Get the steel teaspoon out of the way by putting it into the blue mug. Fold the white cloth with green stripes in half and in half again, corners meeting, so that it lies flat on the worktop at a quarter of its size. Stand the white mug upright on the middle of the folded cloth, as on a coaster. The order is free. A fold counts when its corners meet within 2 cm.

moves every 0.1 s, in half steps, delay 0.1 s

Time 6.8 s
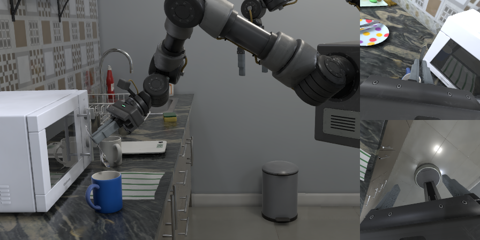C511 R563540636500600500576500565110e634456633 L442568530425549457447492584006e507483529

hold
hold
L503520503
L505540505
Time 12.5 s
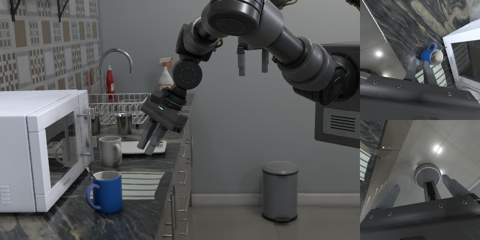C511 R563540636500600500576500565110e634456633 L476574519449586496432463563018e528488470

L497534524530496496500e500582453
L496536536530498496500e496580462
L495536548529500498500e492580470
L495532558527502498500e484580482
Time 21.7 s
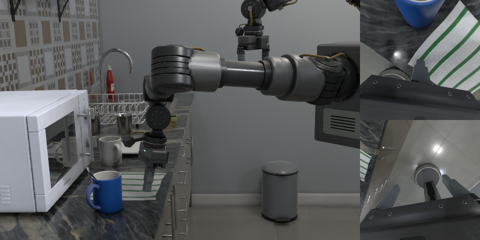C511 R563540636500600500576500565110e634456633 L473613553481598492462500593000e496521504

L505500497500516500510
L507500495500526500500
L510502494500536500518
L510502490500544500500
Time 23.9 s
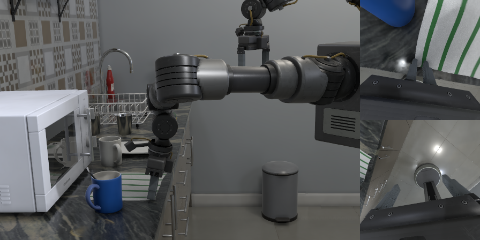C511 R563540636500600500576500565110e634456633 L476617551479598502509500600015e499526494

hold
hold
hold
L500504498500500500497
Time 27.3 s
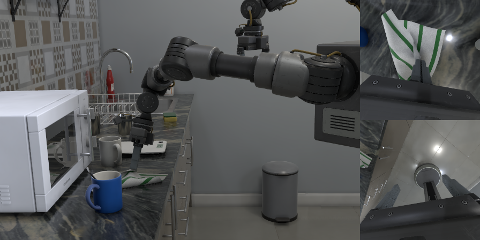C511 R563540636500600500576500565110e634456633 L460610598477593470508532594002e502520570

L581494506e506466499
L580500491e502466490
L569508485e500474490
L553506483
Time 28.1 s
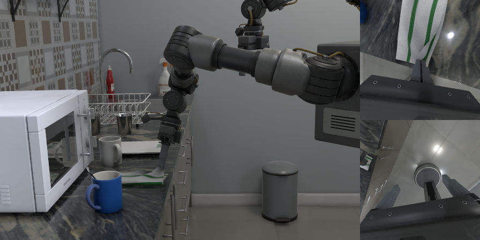C511 R563540636500600500576500565110e634456633 L481610599476592469509534594002e504513570

hold
L502500500
hold
hold
hold
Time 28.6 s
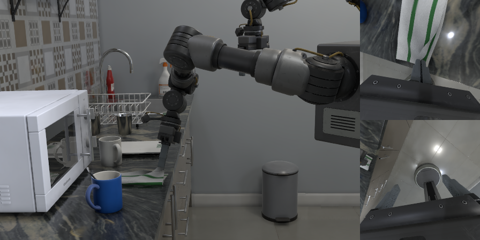C511 R563540636500600500576500565110e634456633 L481610599476592469509534594002e504513570

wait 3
L500510498
L500518498
L500524498
L500522498500498500521
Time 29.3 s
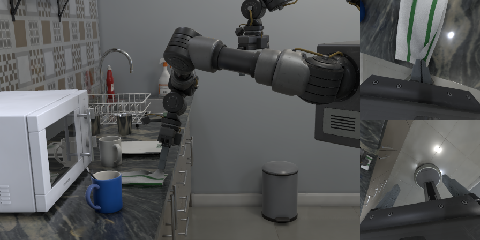C511 R563540636500600500576500565110e634456633 L482612599476592469509534594002e504514571

L502514498
L502506500500500500500
hold
hold
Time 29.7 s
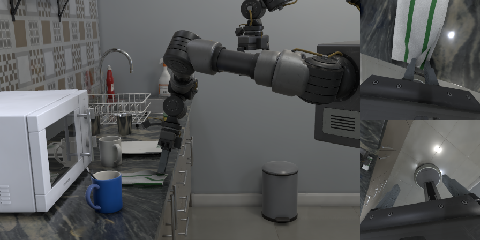C511 R563540636500600500576500565110e634456633 L482614599476592469509534594023e503516571

L500498500510500500500
L500494502523500499500
L500490502540500497500
L501486506548500494500
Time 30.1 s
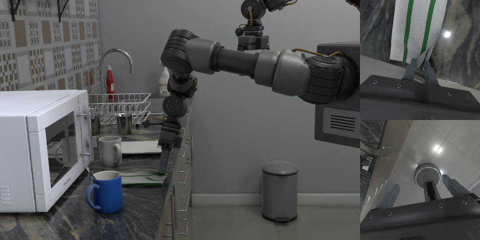C511 R563540636500600500576500565110e634456633 L482614599477594477509526596023e502515567

L503490515542500495500e468510397
L503496525530500496500e481520438
L503508531515500499500
L503514531
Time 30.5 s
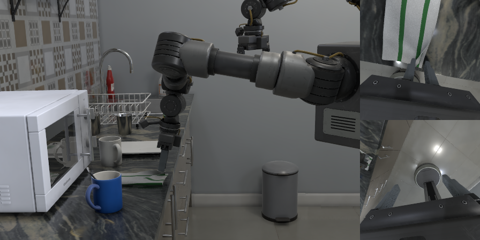C511 R563540635500600500576500565110e634456633 L482613602479598501509501600023e496516549

L503520523
L501520515
L501516504
L500506500
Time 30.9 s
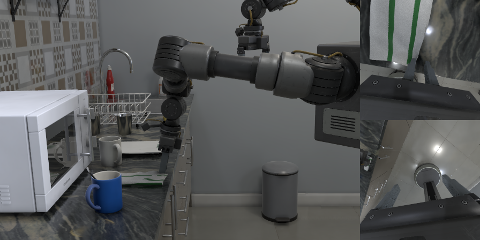C511 R563540636500600500576500565110e634456633 L482616606479598502509500600023e496518552

L500488500
L500474500
L500458500
L500450500
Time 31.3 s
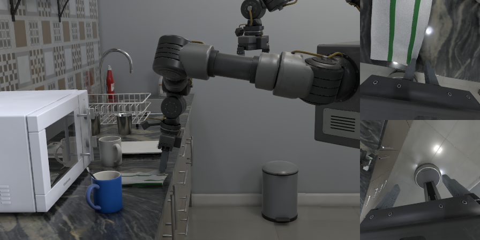C511 R563540636500600500576500565110e634456633 L482613606479598502509500600023e496518551

L500454500
L502466500
L502482500
hold
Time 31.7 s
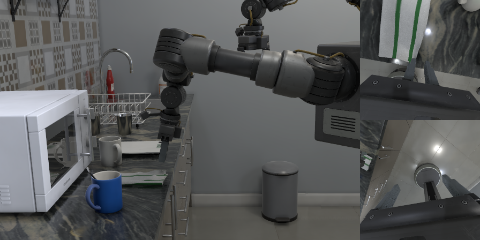C511 R563540636500600500576500565110e634456633 L482606606479598502509500600023e497513550

hold
L489500493500488498500
L478500487503474497500
L462500477505454495500
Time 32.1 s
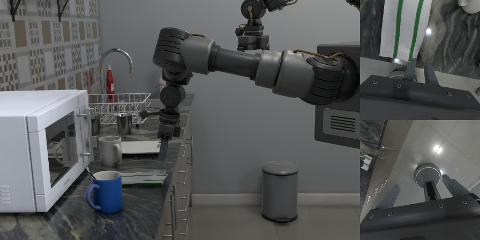C511 R563540636500600500576500565110e634456633 L481605606480598501505500600023e497513550

L449502470507440495500
L440504466507428495500e495510487
L436504463507424495500
L438500466508424493500
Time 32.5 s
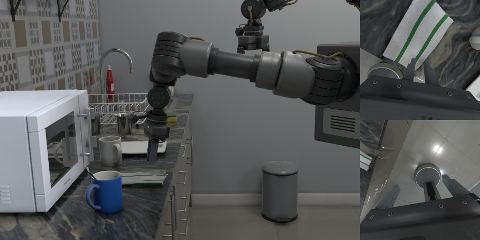C511 R563540636500600500576500565110e634456633 L472606600483599498465496594023e495515547

L438502464508422493500
L438502464508422493500
L436502463508422493500
L436502465508422493500
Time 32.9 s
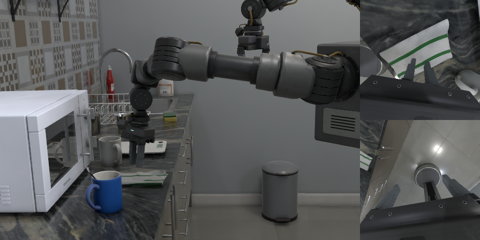C511 R563540636500600500576500565110e634456633 L460606593489599496424494565023e495518545

L438502466506422493503
L438502466505424495500
L438502466507424495500
L443504469507428495500e510526547
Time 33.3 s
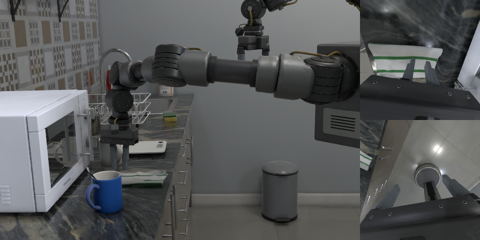C511 R563540636500600500576500565110e634456633 L448607587496600496402497519026e495523549

L449502472505436495500e514526565
L459500481505452497500e516526559
L470498487502468498500e513520542
L485498495502482500500e506512518
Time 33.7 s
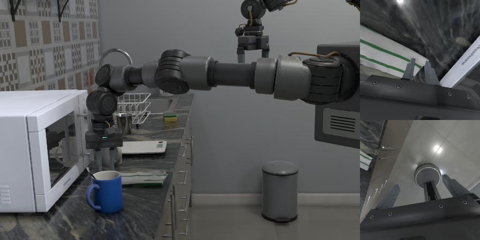C511 R563540636500600500576500565110e634456633 L439607582500600500402500481026e497528559

Le503504507
hold
hold
hold
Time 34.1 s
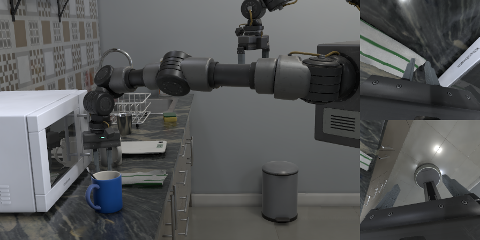C511 R563540636500600500576500565110e634456633 L438607581500600500403500475026e498530561

L500514498
L500530498
L501540496
L498538498
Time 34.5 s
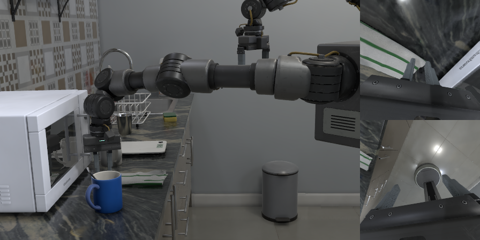C511 R563540636500600500576500565110e634456633 L438610581500600500403500476026e497531561

L498528500
L500520500
L502514502
L502514500
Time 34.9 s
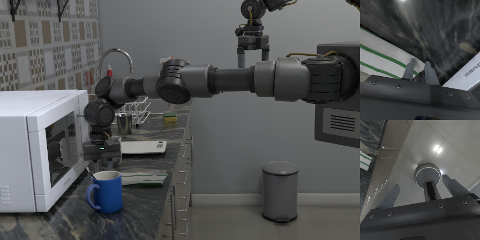C511 R563540636500600500576500565110e634456633 L438616581500600500403500476026e498535561

L500510500
hold
L500504500
hold
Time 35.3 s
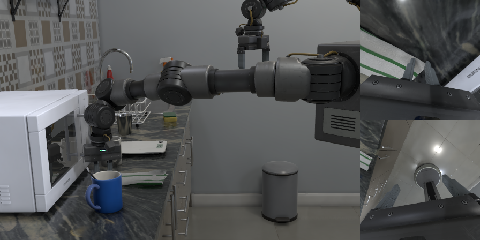C511 R563540636500600500576500565110e634456633 L438617581500600500403500476026e498537562

hold
L500504500500500500491
hold
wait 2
L500504498498500498494
